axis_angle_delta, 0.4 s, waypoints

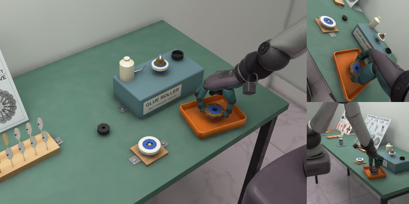R 442 -11 36, 0 0 -100, 81 59 0, 49, tips 15 12 124, 24 76 126, 7 77 125, -10 43 56, -22 42 51. Camera -166 581 791, 63 -41 -66, -51 -86 4

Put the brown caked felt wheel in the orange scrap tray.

position: 0.1 0.0 -1.1; gripper: 3.4; thumb: 0.1 1.9 -0.3; index: -0.1 -0.9 -0.1; middle: 0.0 -0.9 -0.2; ring: 0.0 0.0 0.0; little: 0.1 0.0 0.1
